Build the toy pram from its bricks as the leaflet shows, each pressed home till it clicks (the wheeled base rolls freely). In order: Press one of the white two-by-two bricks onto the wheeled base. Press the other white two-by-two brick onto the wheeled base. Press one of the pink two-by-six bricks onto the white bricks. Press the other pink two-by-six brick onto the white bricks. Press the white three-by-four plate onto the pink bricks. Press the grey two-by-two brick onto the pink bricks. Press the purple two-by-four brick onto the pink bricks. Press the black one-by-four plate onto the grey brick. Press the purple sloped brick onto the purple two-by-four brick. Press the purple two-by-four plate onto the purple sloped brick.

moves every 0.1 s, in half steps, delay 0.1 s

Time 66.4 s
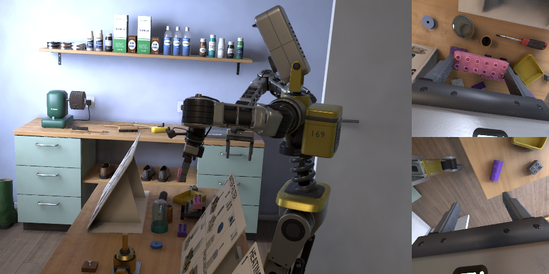C514 R540643721499600500401499517084e571564782 L485640643476597500498500600095e497567572

L518548563500498500500
L514558555
L510566543e478530562
L508568532
L506562521
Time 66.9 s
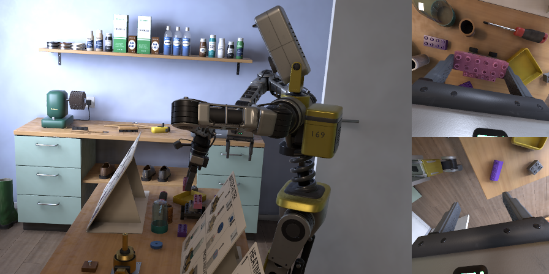C514 R540643721500600500401500517084e571564782 L490655658476597499497500600095e487573593

L505554511
L502542504
L503528499
L501512498
hold
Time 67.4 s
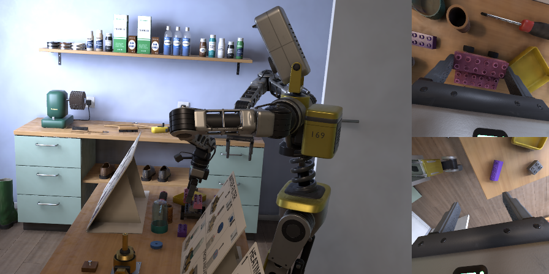C514 R540643721500600500401500517084e571564782 L491666660476597499497500600095e486581598

L500500500
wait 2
L503504502
L506510502
L506514502498500499500
L506514502
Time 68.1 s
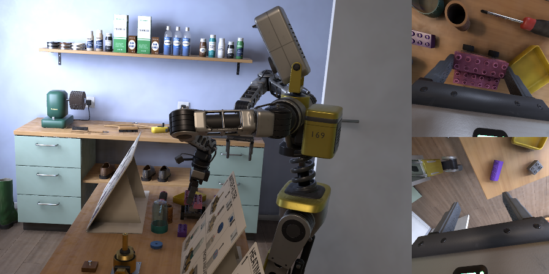C514 R540643721500600500401500517084e571564782 L491667660476597499497500600095e486582599

L505508503
hold
hold
hold
L498504499
L498506499
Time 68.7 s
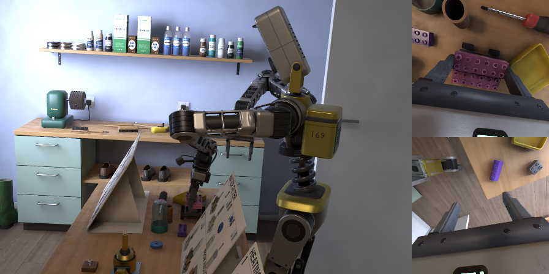C514 R540643721500600500401500517084e571564782 L492669661476597499497501600095e486583600

L499508497
hold
L498506499
L499508502e499498504
L498510499
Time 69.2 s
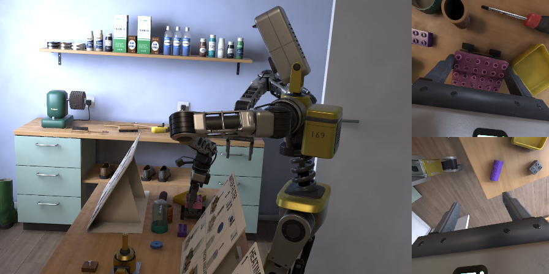C514 R540643721499600500401499517084e571564782 L492670661476597499497501600095e486584600

L498514499
L499516497
L498514499
L499518497
L499520497
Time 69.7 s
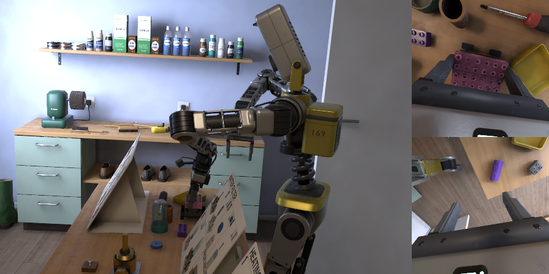C514 R540643721499600500401499517084e571563782 L492671661476597499497501600095e486584601

hold
hold
hold
L499516494
L500512493
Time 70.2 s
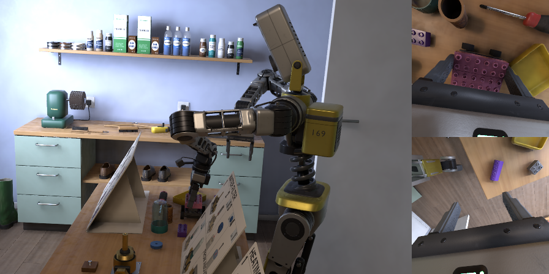C514 R540643721499600500401499517084e571563782 L492671661476597499497501600095e486584601

L499508494
L499504497501500498515
hold
L498502499500500500500
hold
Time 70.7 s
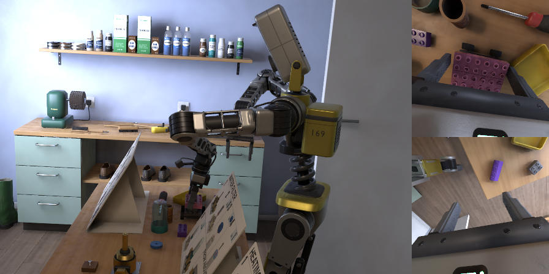C514 R540643721499600500401500517084e571563782 L492671661476597499497501600110e486584600

L500498500
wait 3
Re504506501 L498484499
L497466498
L493448500
L489436502500502500497
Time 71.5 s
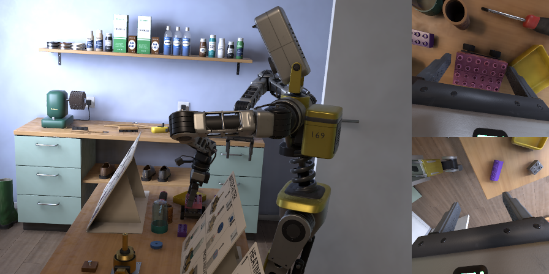C514 R540643721500600500401500517084e571564782 L491668660476597499497501600110e486583599

L483432501500506500500
L476434501500514500495
L466438501500522500500e509458475
L459442504500526500495
L453446505500528500500
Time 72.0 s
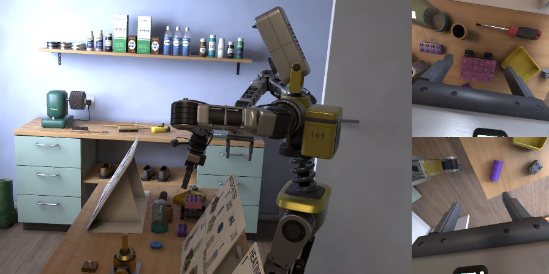C514 R540643721500600500401500517084e571564782 L486651661476597501507500600102e487573593

L448448506500528500495
L441456506500528500500
L436464506500528500500
L442474505500524500500
L451482506502520501500
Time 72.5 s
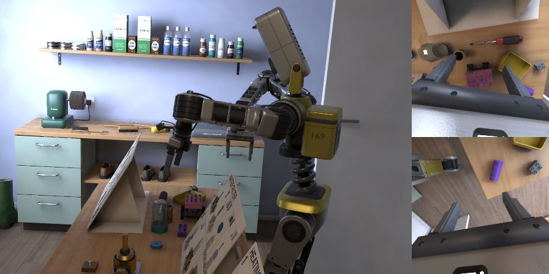C514 R540643721499600500401499517084e571564782 L471638662477597507532500595092e489567588

L466488504502512501500
L477492502500504500503e499492504
hold
L497500501500500500497
L500502500
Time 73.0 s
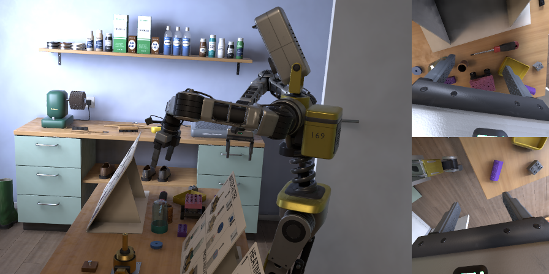C514 R540643721500600500401500517084e571564782 L463634663478597510541500591095e490566588

hold
hold
hold
B500500504
B500500515
B500500530
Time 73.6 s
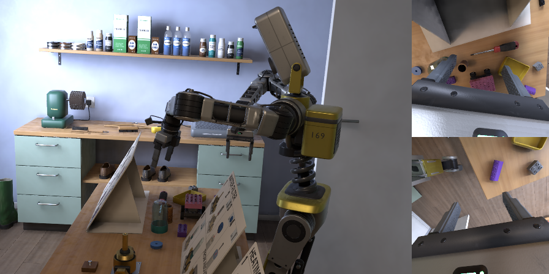C514 R540643721500600500401500517084e571564782 L463635663478597510541500591090e490566588

L499500497 B500500546
R498500499 L501500496 B500500558
B500500567
R499500497 B500500571
B500500572
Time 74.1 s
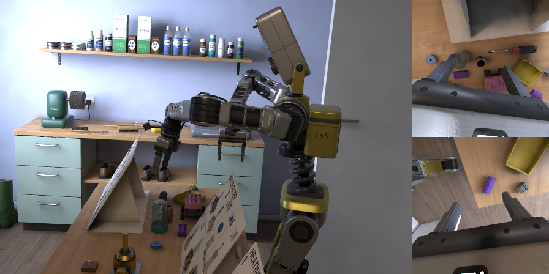C514 R530643711500600500400500499084e550564776 L464635640477597506524500597090e504566571

B500500568
L500500500 B500500560
B500500549
R501500503 B500500535
L499500502 B500500519
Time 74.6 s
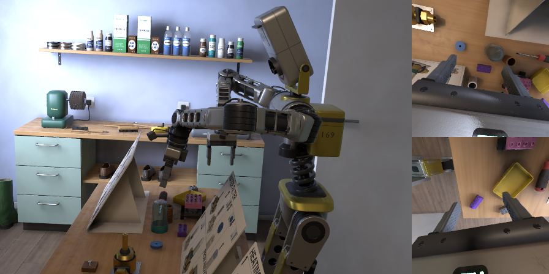C514 R519643694500600500403500476084e523564763 L472635610476597501501500600090e527566553

hold
L499500504
hold
L500500500
R500500500
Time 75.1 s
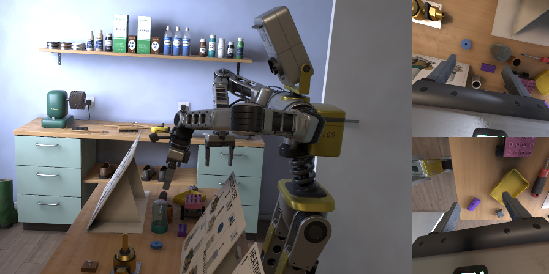C514 R518643693500600500404500473084e520564761 L474635607476597500498500600090e530566551

hold
hold
R508514488
R515528474
R519540457500498500500
R518546447500496500500
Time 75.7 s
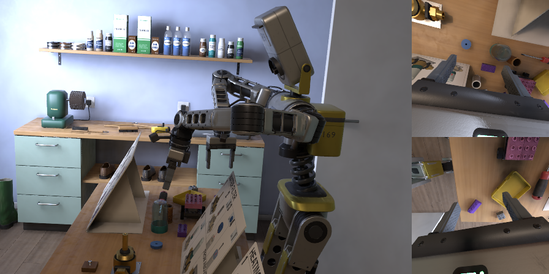C514 R520646690500600500404500473084e517565758 L474634607476597500497500600090e530566551

R518550437500496500500
R516546429500496500500
R515540423500494500500e461530407
R513536422498494499503 Le500500500
R511532426498494499500
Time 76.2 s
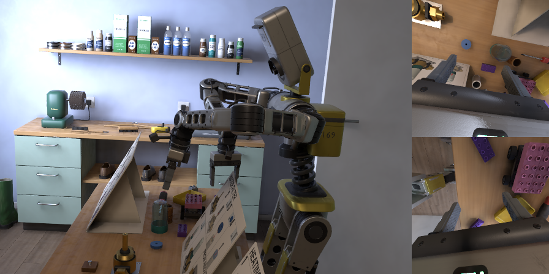C514 R524658673500600500405500469084e504574736 L474635607476597500497500600090e530567551

R508532426499494502500
R505534427500494500496
R502532425500494500500
R502530425
R504528426497496501500
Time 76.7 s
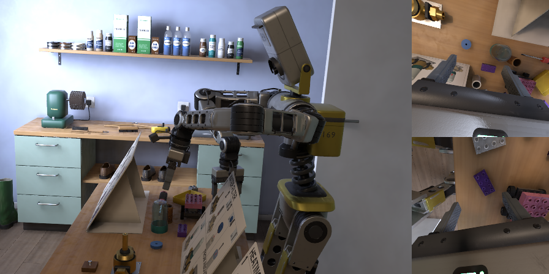C514 R526667653500600501407500464083e501582713 L474635607476597500497500600090e530566551

R503528427497494501500
R502528432500494500500
R500524438500496500500
R501522448
R499518461
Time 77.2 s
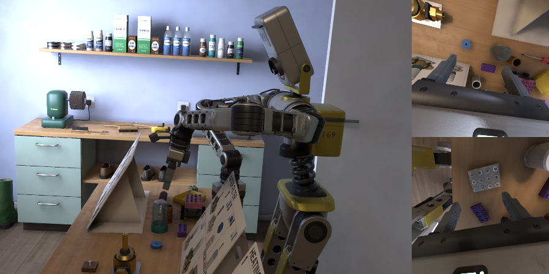C514 R527674634500600501408501460083e504590696 L474635607476597500497500600090e530566551

R499514473
hold
R499502497
R500500500
hold
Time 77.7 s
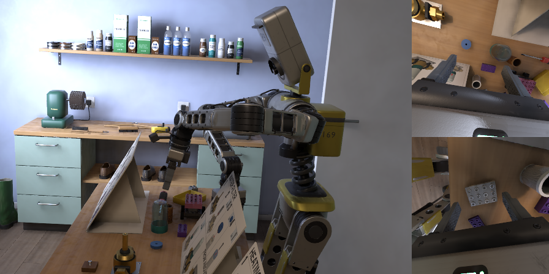C514 R527677628500600500409500460083e506593691 L474635607476597500498500600090e530566551

R500502500500500500503
R498514496
R496528492500500500494
R496532492
R496530495499500502497
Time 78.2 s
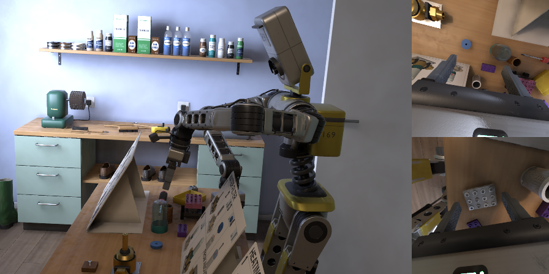C514 R526681627500600500409500460080e506595690 L474635607476597500497500600090e530566551

R497522498
R500514500500500500500
hold
hold
R500500500500500500460
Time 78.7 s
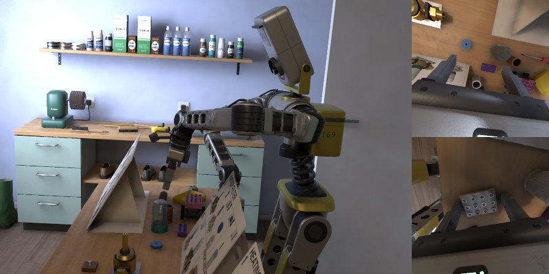C514 R526685626500600500409500460078e507598689 L474635607476597500497500600090e530566551

R500500500500500500460
R498500499500500500490
R498500499500500500490
R500500500500500500490
hold
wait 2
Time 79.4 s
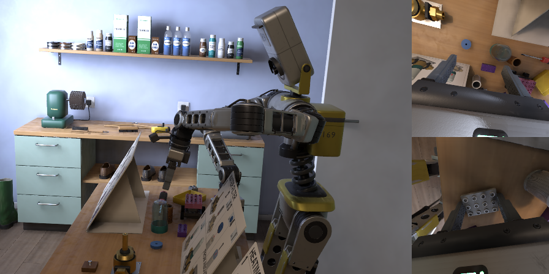C514 R526685626500600500409500460063e507598689 L474635607476597500497500600090e530566551

R500482507
R501464517
R499450533
R497446548500502500500
R491446557500508500500
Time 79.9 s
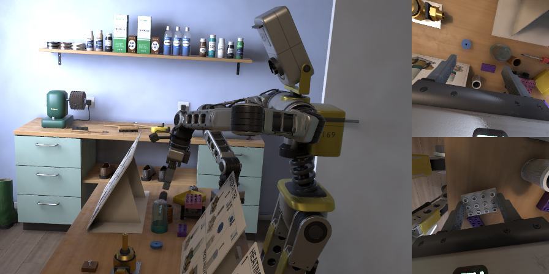C514 R526677631500600500409500460063e505593693 L474635607476597500498500600090e530566551

R487450559500516500500
R480452563503522499500
R470454564503522499500
R459458562500522500500
R454458558500522500500
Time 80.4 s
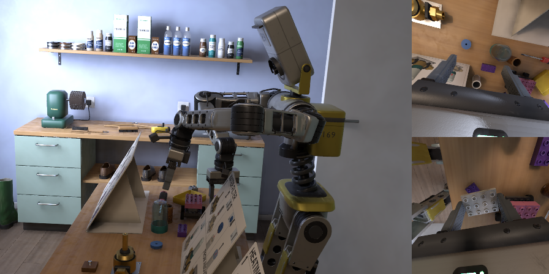C514 R520664648499600500403499475063e501583710 L474635607476597500498500600090e530566551

R446462556500522500500e505464568
R441468549501520498500
R433480542501520498500
R428496532500518500500
R437516518501512503500
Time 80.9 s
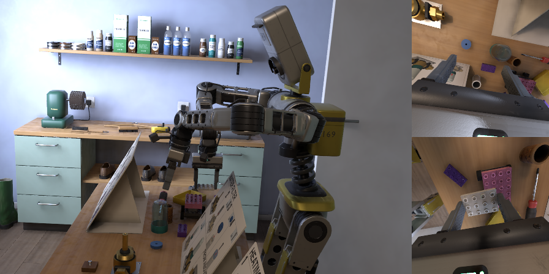C514 R504656661500600500400500494063e502576728 L474635607476597500497500600090e530566551

R456532509
R476536501
R488530499
R497518498
hold
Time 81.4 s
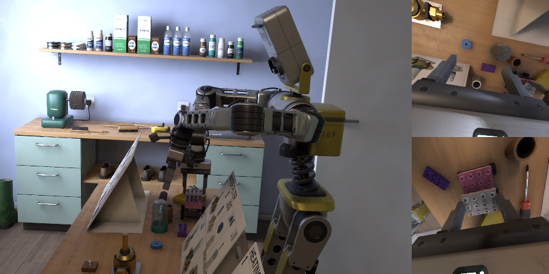C514 R496663663499600500400499498063e502580729 L474635607476597500497500600090e530566551

R500500500
hold
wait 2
R500504500
R499508497499500497500
R501512498499498497500
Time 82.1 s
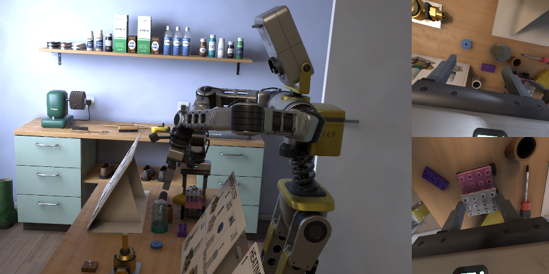C514 R496663662499600500400499498063e502580729 L474635607476597500498500600090e530566551

R501510498
R500506500
hold
hold
R499504502
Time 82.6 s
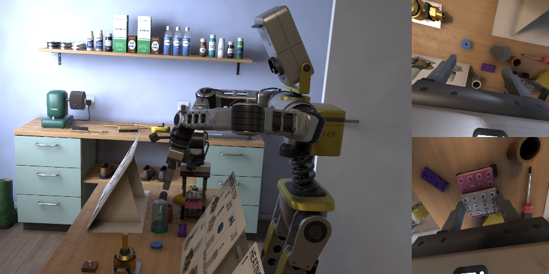C514 R496665662500600500400500497063e502582728 L474635607476597500498500600090e530566551

R499506502
R501508503
R502508501
R502508501
R501512503
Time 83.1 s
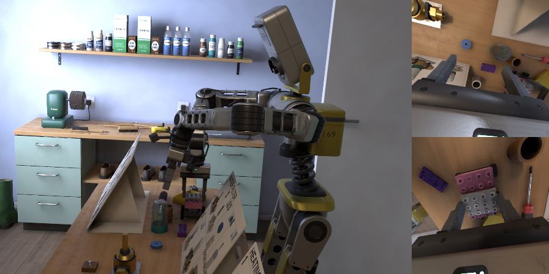C514 R496666662500600500400500497063e502582728 L474634607476597500497500600090e530566551

R501514503
R501518503
R501520503
R501522503
R501526503
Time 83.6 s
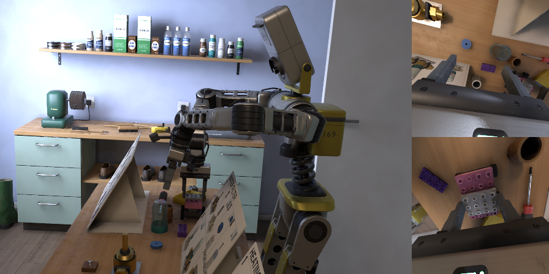C514 R496667662500600499400500497063e502583728 L474634607476597500497500600090e530566551

R502528501
hold
R501528506
hold
hold
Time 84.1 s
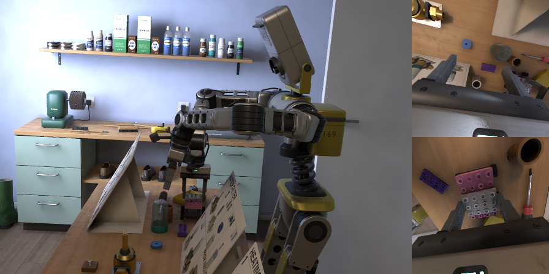C514 R496667661499600499400499497063e502583728 L474634607476597500497500600090e530566551

hold
R501530506
R503532507
R503532507
R503532507
hold
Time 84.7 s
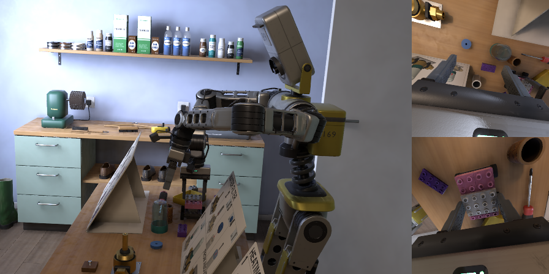C514 R496667661499600499400499497063e502583728 L474634607476597500498500600090e530566551

hold
R502534508
R502536508
R502538508
hold
hold
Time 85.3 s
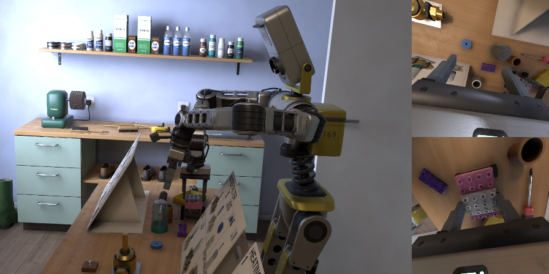C514 R496667662500600499400500497063e502583728 L474634607476597500497500600090e530566551

R502530508
R502520508
R502512508
R501504506501500498521
hold
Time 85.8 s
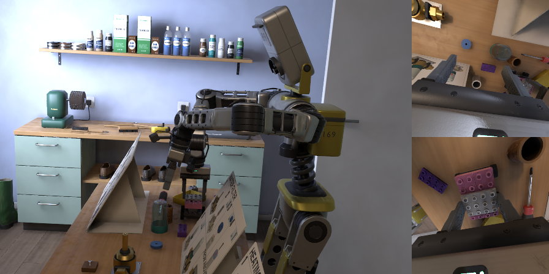C514 R496667662500600499400500497063e502583728 L474635607476597500498500600090e530566551

hold
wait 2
R500500500
hold
hold
R500500500 Le501492503
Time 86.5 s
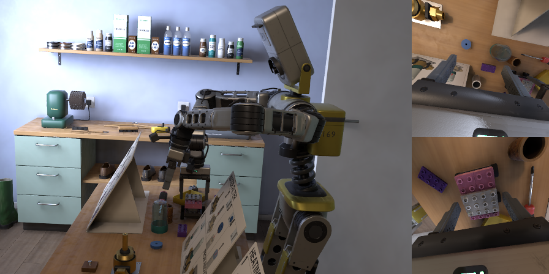C514 R496668663500600500400500497084e502583728 L474634607476597500497500600090e530566551

Re498494496 Le499474509
Le500458514
Le499452519
Le500454522
Le499454523
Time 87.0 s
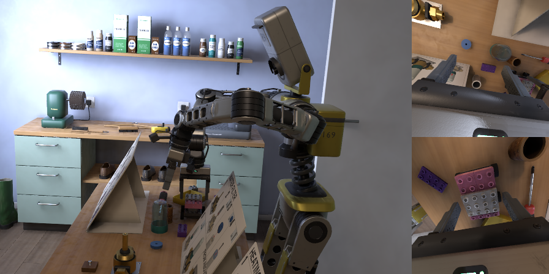C514 R496668663500600500400500497084e502583728 L474634607476597500497500600090e530559554

Le499464519
hold
hold
hold
R501482503
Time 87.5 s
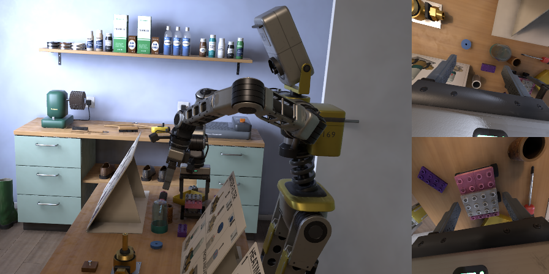C514 R496668663500600500400500497084e502582728 L474634607476597500497500600090e530551557

R502464508500502500500
R499452519500506500500
R499452531500512500500
R498460532500522500500
R499474531501530498500
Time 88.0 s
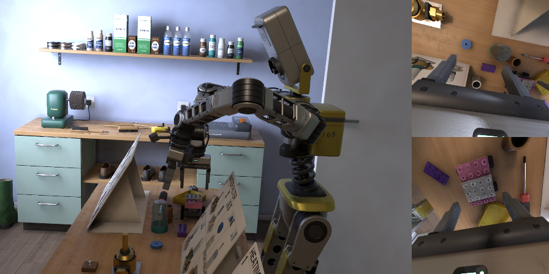C514 R496657667500600499400500503084e504577733 L474634607476597500498500600090e530552557

R500484529501534498500
R500486529500536500503
R499486531502536501500
R496490531502536501493
R497492529500536500500
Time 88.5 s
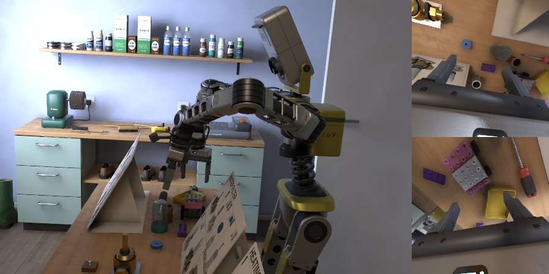C514 R495653675500600500406500535087e507574742 L474634607476597500498500600090e530552557

R499494531500536500500
R499494533504534498500
R499496533505534496496e509490516
R499496531506534494500
R500498529506534494500
